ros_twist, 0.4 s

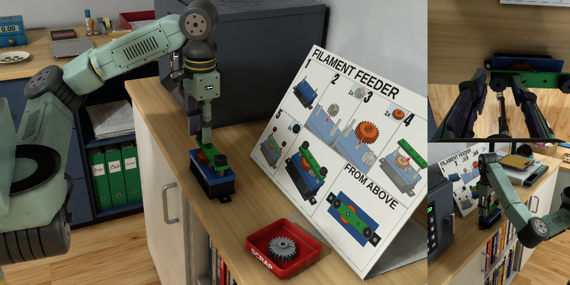R 577 226 960, 1 0 -100, 9 -100 0, 38. Base. Camera 340 -564 1405, 27 82 -50, 95 -32 0

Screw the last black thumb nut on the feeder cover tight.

twist: {linear: {x: 0.000, y: 0.000, z: 0.000}, angular: {x: 0.00, y: 0.00, z: 1.14}}
gripper: {position: 0.038}
cmd_vel: {linear: {x: 0.000, y: 0.000}, angular: {z: 0.000}}
